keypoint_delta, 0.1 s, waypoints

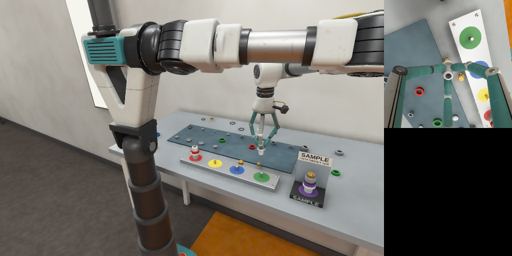R 243 444 748, 0 100 0, -99 0 -11, 12, tips 0 -11 198, 10 6 198, -12 7 198. Base. Camera 561, -3 42 91, 100 8 0

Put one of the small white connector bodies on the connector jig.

R487510433487500498510500501t500513495i480489491m522488491
